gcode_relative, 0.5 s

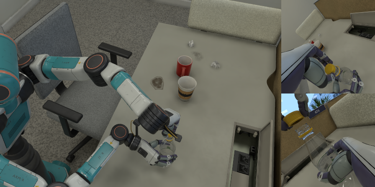R 721 111 99, 76 55 -35, 59 -81 0, 49, tips 16 11 123, 21 74 123, 5 77 122, -12 77 120, -28 76 107. L 703 109 234, 0 0 -100, -27 -96 0, 23, tips 14 -27 122, 24 -65 123, 6 -66 123, -8 -29 64, -17 -31 56. Camera 772 -474 1106, -20 63 -75, 95 31 1

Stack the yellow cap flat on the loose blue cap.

T1 G91 G1 X1.6 Y-0.2 Z3.0 A0.0 B0.0 C0.0 S34.3
T1 M100 (thumb) -1.0 0.1 -1.0
T1 M100 (middle) -1.1 -0.3 -0.9
T2 G91 G1 X-36.6 Y52.4 Z25.0 A0.1 B0.2 C-13.8 S8.3
